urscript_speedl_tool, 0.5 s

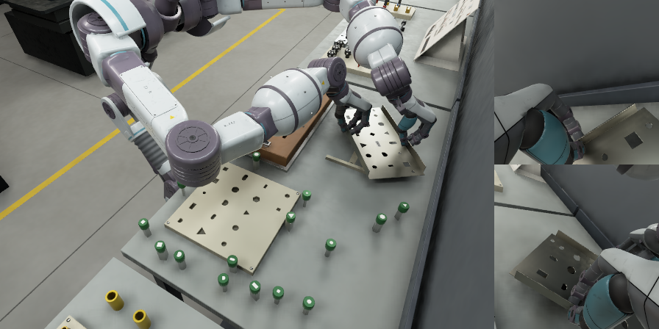R 330 671 833, 0 100 1, 100 0 9, 0, tips 23 51 151, 31 67 153, 6 68 154. L 504 670 764, 1 100 0, -100 1 -9, 0, tips 22 -51 151, 29 -68 153, 7 -69 153. Base. Camera 1567, 0 71 70, 100 0 0

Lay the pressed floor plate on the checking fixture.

speedl(in_tool([-0.038, -0.077, -0.112, 0.01, 0.00, -0.35]), a=5) # right
rq_move(255) # right
set_thumb([0.000, 0.000, 0.000]) # right
set_index([0.000, 0.000, 0.000]) # right
set_middle([0.000, 0.000, 0.000]) # right
speedl(in_tool([-0.027, 0.059, -0.108, -0.01, 0.00, -0.35]), a=5) # left
rq_move(255) # left
set_thumb([0.000, 0.000, 0.000]) # left
set_index([0.000, 0.000, 0.000]) # left
set_middle([0.000, 0.000, 0.000]) # left
set_base([0.000, 0.000, 0.000])
